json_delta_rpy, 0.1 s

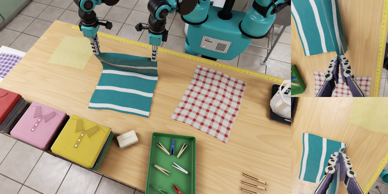R 579 -556 198, 6 -4 -100, -98 -18 -5, 6. L 527 -274 198, 4 -4 -100, -98 -18 -4, 4. Camera 1113 -75 905, -45 -20 -87, -35 93 -3

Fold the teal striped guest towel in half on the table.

{"right": {"grip": 0.04}, "left": {"grip": 0.00}}
